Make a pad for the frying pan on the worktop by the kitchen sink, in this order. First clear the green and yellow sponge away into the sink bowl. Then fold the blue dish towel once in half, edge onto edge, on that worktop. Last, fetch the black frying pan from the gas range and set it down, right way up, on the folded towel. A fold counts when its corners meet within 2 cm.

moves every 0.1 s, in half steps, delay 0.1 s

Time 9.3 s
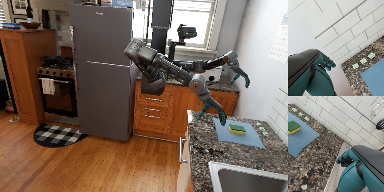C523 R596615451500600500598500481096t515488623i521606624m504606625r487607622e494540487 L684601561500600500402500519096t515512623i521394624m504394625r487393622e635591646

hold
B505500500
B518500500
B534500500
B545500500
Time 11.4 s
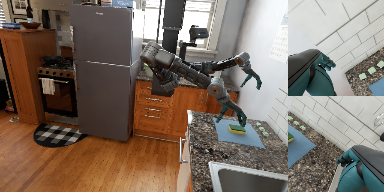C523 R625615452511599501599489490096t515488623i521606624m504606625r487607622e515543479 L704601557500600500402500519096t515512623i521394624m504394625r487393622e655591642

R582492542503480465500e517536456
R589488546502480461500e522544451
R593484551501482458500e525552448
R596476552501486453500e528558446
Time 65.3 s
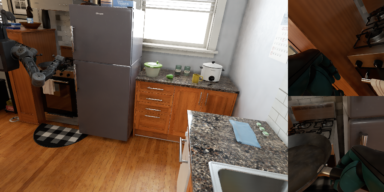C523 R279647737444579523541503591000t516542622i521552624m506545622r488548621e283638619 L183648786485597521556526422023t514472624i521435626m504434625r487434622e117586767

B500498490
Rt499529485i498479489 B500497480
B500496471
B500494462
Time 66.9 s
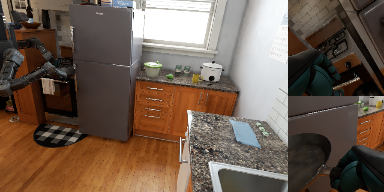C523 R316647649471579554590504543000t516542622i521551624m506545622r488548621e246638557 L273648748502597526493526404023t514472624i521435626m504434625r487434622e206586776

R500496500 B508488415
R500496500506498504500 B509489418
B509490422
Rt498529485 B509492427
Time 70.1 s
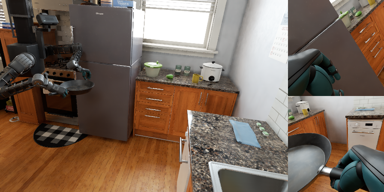C523 R364647568504579561599504489000t515542622i521551624m506545622r488548621e251638527 L381648675515597521443526422023t514472624i521435626m504434625r487434622e339586732

B562478488
B564477488
B566477488
B568477488
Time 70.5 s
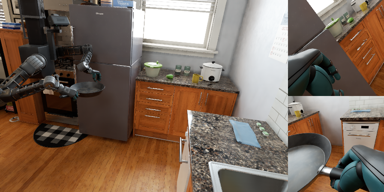C523 R389647560506579561599504486000t515542622i521551624m506545622r488548621e274638523 L409648666516597521441526424023t514472624i521435626m504434625r487434622e369586724

B570477487
B572477486
B574478486
B575478486
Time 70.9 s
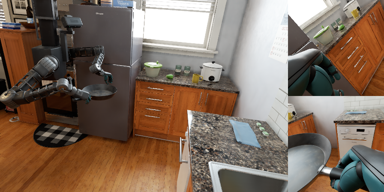C523 R413647551508579561598504482000t515542622i521551624m506545622r488548621e299638518 L436648657517597520438526426023t514472624i521435626m504434625r487434622e402586715

B576478486
B577479486
B579479486
B579480486
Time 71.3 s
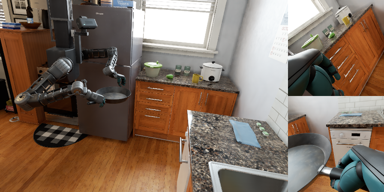C523 R441647542510579561598504478000t515542622i521551624m506545622r488548621e326638512 L469648646517597519435526429023t514472624i521435626m504434625r487434622e437586706

B580481486
B580482486
B580482486
R501494497507500496500 B579483486
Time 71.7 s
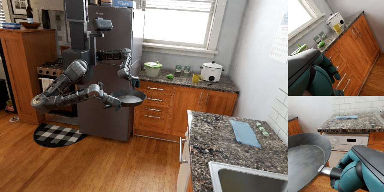C523 R470647532513579560597504475000t515542622i521551624m506545622r488548621e354638507 L502648635518597519432526431023t514472624i521435626m504434625r487434622e472586696

R501494497 B579484486
Rt496528485i498478488 B579485485
B579486486
B578487486
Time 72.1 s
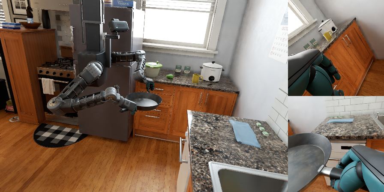C523 R499647522516579560596503471000t515542622i521551624m506545622r488548621e382638502 L535648624519597518430526434023t514472624i521435626m504434625r487434622e507586686

B577488487
B576488486
B574489487
B572491487
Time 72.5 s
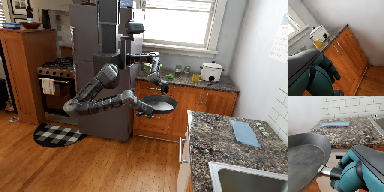C523 R526647513518579559594503467000t515542622i521551624m506545622r488548621e408638498 L566648613520597517427526437023t514472624i521435626m504434625r487434622e541586677

B570492488
B569492488
B567493488
R501496497 B565494488
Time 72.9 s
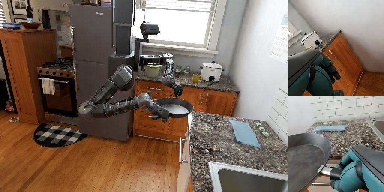C523 R550647505520579558593503464000t515542622i521551624m506545622r488548621e432638494 L593648604520597516425526439023t514472624i521435626m504434625r487434622e571586668

B562495489
B559496490
B557496490
B554496490
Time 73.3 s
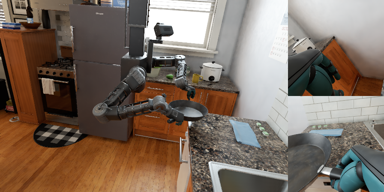C523 R571647498522579558592503461000t515542622i521551624m506545622r488548621e453638491 L617648596521597516423526442023t514472624i521435626m504434625r487434622e597586661

B551497491
B548498491
B545499492
B542499492
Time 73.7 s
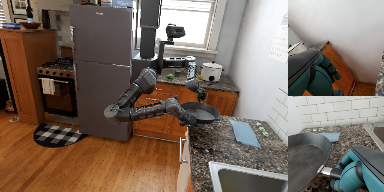C523 R588647493523579557591503459000t515542622i521551624m506545622r488548621e469638488 L637648589521597515422526444023t514472624i521435626m504434625r487434622e618586654

Rt495527486 B538499493
B535499494
B531499495
B528499495
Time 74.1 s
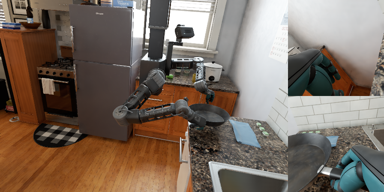C523 R602647488524579557590503457000t515542622i521551624m506545622r488548621e482638486 L652648584521597515421526445023t514472624i521435626m504434625r487434622e633586650

B524500496
B521500496
B517500497
B513500497
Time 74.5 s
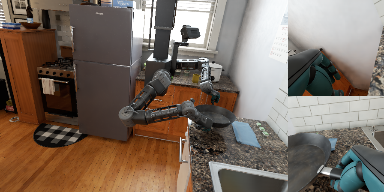C523 R609647486525579556590503456000t515542622i521551624m506545622r488548621e489638485 L660648581522597515420526446023t514472624i521435626m504434625r487434622e642586647

B509500498
B506500499
hold
hold
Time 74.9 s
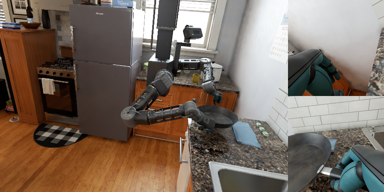C523 R610647485525579556590503456000t515542622i521551624m506545622r488548621e492638485 L662648580522597515420526446023t514472624i521435626m504434625r487434622e645586646

hold
hold
hold
R534498501507508496500
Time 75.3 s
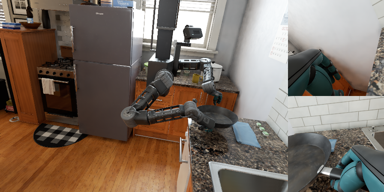C523 R610647486525579556590503456000t515542622i521551624m506545622r488548621e491638485 L662648580522597515420526446023t514472624i521435626m504434625r487434622e645586646

R569502504508516497500
R596502504508520497500
R602502504508522497500
R602502508509524495500
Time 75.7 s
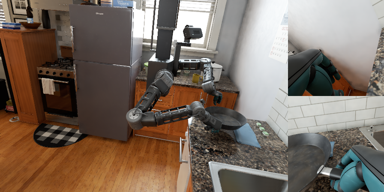C523 R627649486530579554583506445000t515542622i521551623m506545622r488548621e504635473 L662648580522597515420526446023t514472624i521435626m504434625r487434622e645586646

R602504510509524495500e590456434
R600508509509524495500e593448437
R592516505507524496500e591452451
R570528502506518494500e568480477
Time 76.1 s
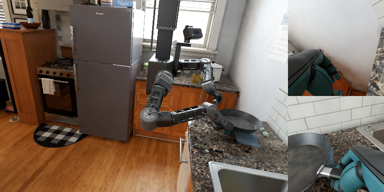C523 R648653488538578549572509431000t515542622i521551623m506545622r488548621e522624459 L662648580522597515420526446023t514472624i521435626m504434625r487434622e645586646

R545538502e542506499
R522540503504502492500e516526511
R509532503e505530515
R504526501e496526514
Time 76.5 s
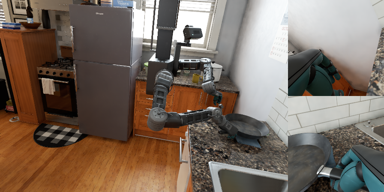C523 R652661488539578548570509429000t515542622i521551623m506545622r488548621e528624458 L662648580522597515420526446023t514472624i521435626m504434625r487434622e645586646

R504520499e496522512
R502512499e495516510
Re497512505
R502496499504500492500
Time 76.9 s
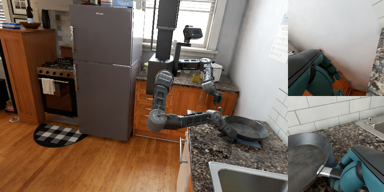C523 R652664488539578549570508430000t515542622i521551623m506545622r488548621e527626459 L662648580522597515420526446023t514472624i521435626m504434625r487434622e645586646

hold
R502494499504500492500
hold
R504498501499500498500t497521490i499484492m499496498
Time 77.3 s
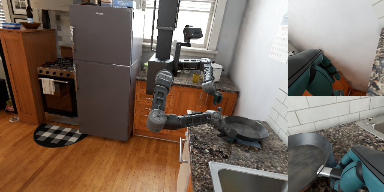C523 R652664488540578548570508429000t515542622i521551623m506545622r488548621e527627459 L662648580522597515420526446023t514472624i521435626m504434625r487434622e645586646

Rt498507497i500494497m500499499
Rt500499500i500501500m500501500r500501500
Rt500497500i501503500m501504500r500504500
Rt499496500i500505500m501505500r500506500
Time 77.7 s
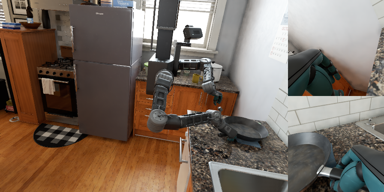C523 R653664488539579547571507429000t516539622i521553624m506546622r488550621e528627459 L662648580522597515420526446023t514472624i521435626m504434625r487434622e645586646

Rt499481501i500518501m502522504r500519501
Rt499471501i500527501m501524504r500523501
Rt500477501i500521501m499522502
Rt500492500i500508500m498512500r500511500
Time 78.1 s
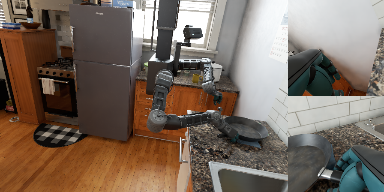C523 R653664488540578548571507429046t515513624i521578625m507571625r488572622e527627459 L662648580522597515420526446023t514472624i521435626m504434625r487434622e645586646

Rt500502500m499507500r500506499
Rm498504500
Rr500502500
R500496500
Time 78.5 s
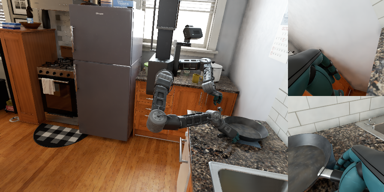C523 R653664488540578548571507429048t515515624i521579625m504578625r488579622e527627460 L662648580522597515420526446023t514472624i521435626m504434625r487434622e645586646

R500468500
R500434500
R496412495
R487406492
